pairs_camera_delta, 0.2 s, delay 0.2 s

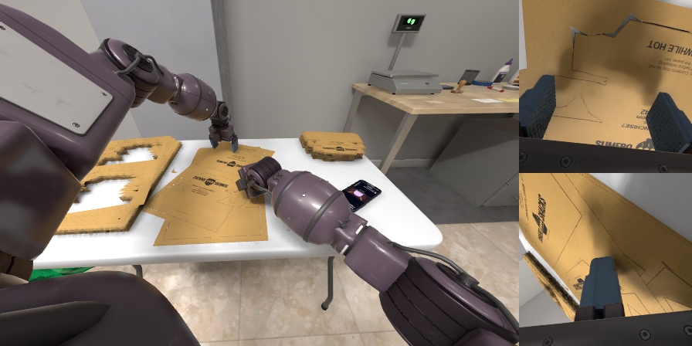R -47 40 593, -36 22 91, 36 93 -9, 0. L -159 -123 800, 4 71 70, 93 22 -28, 94. Camera 416, 0 -80 -61

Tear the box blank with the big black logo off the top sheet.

R: position x=+0 y=+10 z=+8 rotation rx=+0.0 ry=+0.1 rz=+0.0 grip=+1 | L: position x=+2 y=+15 z=+15 rotation rx=+0.3 ry=+0.0 rz=+0.0
